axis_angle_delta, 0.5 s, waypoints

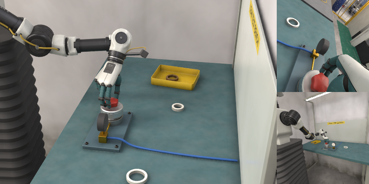R 536 -267 951, 0 0 -100, -42 -91 0, 47, tips 15 16 124, 23 78 126, 5 77 125, -10 43 56, -22 42 51. Base. Camera 698 -1534 1679, -5 88 -48, 100 5 0

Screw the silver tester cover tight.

position: 0.0 0.0 0.0; rotation: 0.00 0.00 1.00 54.5; gripper: 5.6; thumb: 0.0 -0.4 0.0; index: 0.1 0.5 0.0; middle: 0.1 0.5 0.0; ring: 0.0 -0.2 0.8; little: 0.0 -0.2 0.5
base: 0.0 0.0 0.0
